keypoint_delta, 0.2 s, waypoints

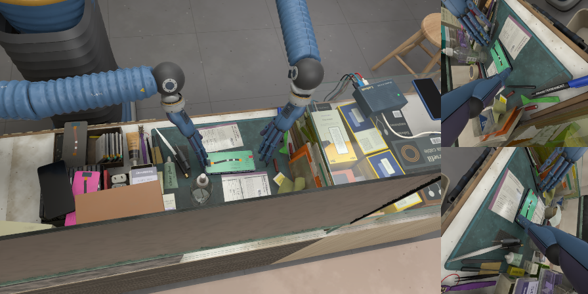R -74 899 447, -45 85 -28, 87 35 -34, 33, tips 62 120 84, 27 163 109, 4 173 117, -18 163 112. L 331 895 494, 50 85 -17, 78 -36 52, 31, tips 62 -120 84, 27 -161 111, 4 -172 117, -18 -163 112. Camera 962, 9 89 44, 100 -10 0

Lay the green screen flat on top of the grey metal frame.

R493465506503502498495499501t500500500i500500500m500501500r500500500 L502466508t500500500i500500500m500500500
